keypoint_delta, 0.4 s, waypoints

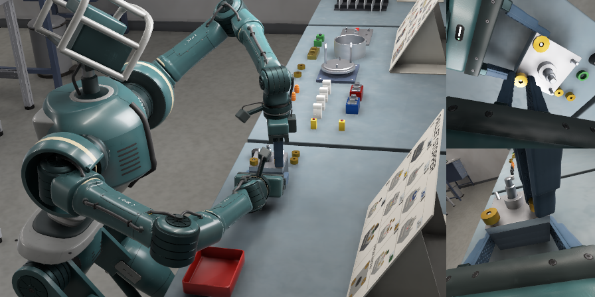R 46 917 1609, 22 29 93, 97 0 -23, 84. L 77 868 1602, 0 100 0, 0 0 100, 20. Base. Camera 943, -3 46 89, 100 7 0

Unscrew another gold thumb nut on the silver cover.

R499500500511500498491500502 L500498500484501472516501528 B500500500
